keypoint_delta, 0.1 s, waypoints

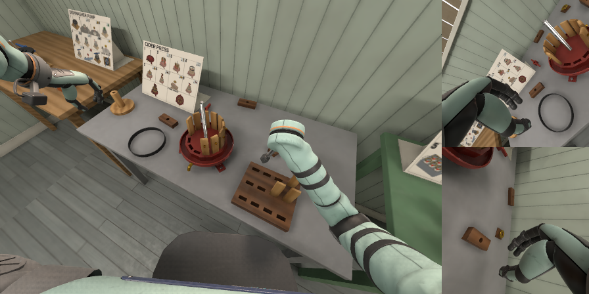R 230 444 351, 58 81 9, -14 0 99, 28, tips 13 19 105, 21 59 106, 5 59 106. L -355 278 351, -19 98 9, -44 0 -90, 27, tips 13 -20 104, 20 -59 105, 5 -59 105. Base. Camera 644, 0 81 59, 100 1 0

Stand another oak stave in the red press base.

R499501500500499495499499504t500500500i501501500 L500499500502501504499501496t500500500i500501500m500500500 B500500500
